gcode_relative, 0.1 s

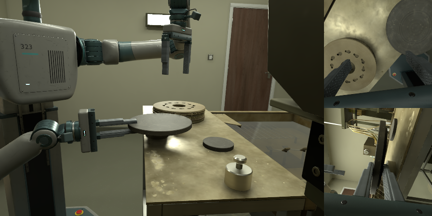R 493 114 58, 53 85 2, 2 1 -100, 22. L 498 341 234, 0 0 -100, 0 -100 0, 128. Camera 988 -345 272, -62 76 -22, 77 64 2

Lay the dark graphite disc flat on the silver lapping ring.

T1 G91 G1 X-4.3 Y3.8 Z-1.0 A0.4 B0.3 C0.8 S0.5
